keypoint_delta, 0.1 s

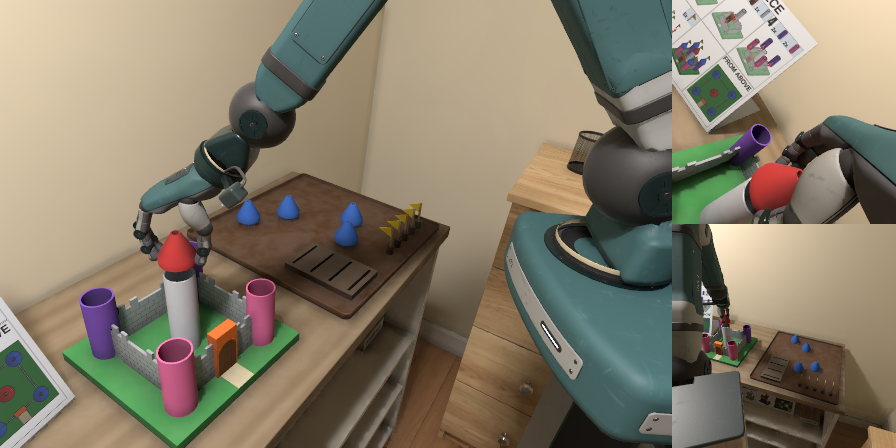R -186 373 519, -1 100 2, -99 -1 13, 47, tips 15 15 124, 21 77 125, 4 75 125. Base. Camera 557, 4 51 86, 100 -9 0

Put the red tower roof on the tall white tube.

R499505502486500499516501496t500505499i500497499m500498499 B500500500
